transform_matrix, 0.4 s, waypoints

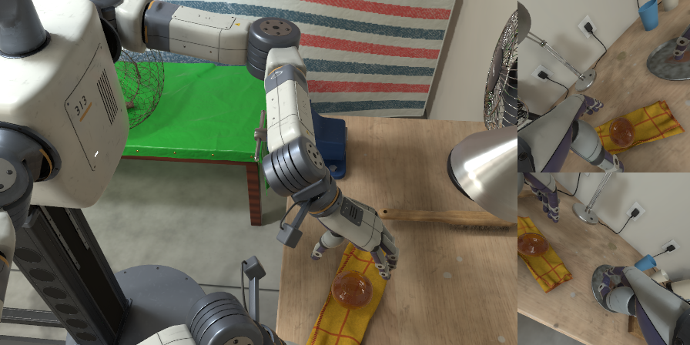R 520 -360 524, -1 -1 -100, 100 0 -1, 0, tips 33 78 95, 29 110 121, 5 40 64, -10 37 59, -22 37 54. L 576 -144 521, 1 0 -100, -99 16 0, 96, tips 15 12 123, 21 -106 124, 4 -106 126, -12 -107 122, -28 -103 103. Base. Camera 508 -594 1252, -12 65 -75, 99 13 -4
right matrix: -0.002 1.000 -0.015 0.520 1.000 0.001 -0.008 -0.360 -0.008 -0.015 -1.000 0.524; gripper: 0.000; thumb: 0.033 0.078 0.095; index: 0.029 0.110 0.121; middle: 0.005 0.040 0.064; ring: -0.010 0.037 0.059; little: -0.022 0.037 0.054
left matrix: -0.157 -0.988 0.005 0.576 -0.988 0.157 0.001 -0.144 -0.002 -0.005 -1.000 0.521; gripper: 0.096; thumb: 0.015 0.012 0.123; index: 0.021 -0.106 0.124; middle: 0.004 -0.106 0.126; ring: -0.012 -0.107 0.122; little: -0.028 -0.103 0.103
base: 0.000 0.000 0.000

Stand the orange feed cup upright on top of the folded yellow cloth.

right matrix: -0.001 1.000 -0.014 0.520 1.000 0.001 -0.008 -0.359 -0.008 -0.014 -1.000 0.525; index: 0.029 0.109 0.121; middle: 0.006 0.040 0.064
left matrix: -0.157 -0.988 0.002 0.519 -0.988 0.157 0.003 -0.112 -0.003 -0.001 -1.000 0.586; gripper: 0.095; thumb: 0.015 0.013 0.123; middle: 0.004 -0.107 0.126; ring: -0.012 -0.106 0.122; little: -0.028 -0.105 0.102
